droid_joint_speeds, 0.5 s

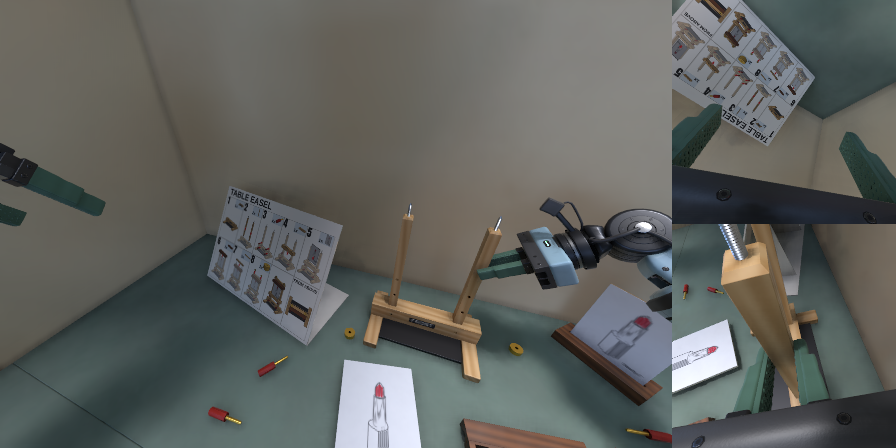R joints 83 60 -39 91 -67 70 -51, 581 -296 224, 29 77 -57, 94 -35 0, 19. L joints 108 64 -29 115 86 -107 44, 486 362 406, 57 -14 -81, 4 99 -15, 110. Torso joints 362. Base. Camera 220 0 546, 86 0 -52, 0 -100 0

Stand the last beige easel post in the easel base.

[0.00, 0.00, 0.00, 0.00, 0.00, 0.00, 0.00, 0.64, 0.00, 0.00, 0.00, 0.00, 0.00, 0.00, 0.00, 0.00, 0.000, 0.000, 0.000, 0.000]
